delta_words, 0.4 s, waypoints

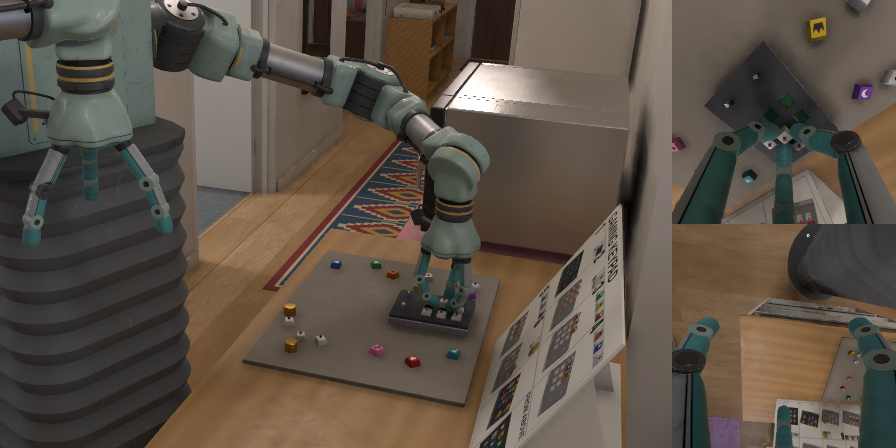R -263 371 893, 0 100 0, 65 0 76, 142, tips 0 -82 147, 71 41 147, -71 41 147. L 204 641 1232, 0 100 0, 47 0 88, 15, tips 0 16 146, 14 -8 146, -13 -8 146. Base. Camera 690, 1 38 92, 100 -4 0

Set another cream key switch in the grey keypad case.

R right 0 L down 4 away 1 tipaway 0 close 15t500498499i497501499m505502498 B500500500
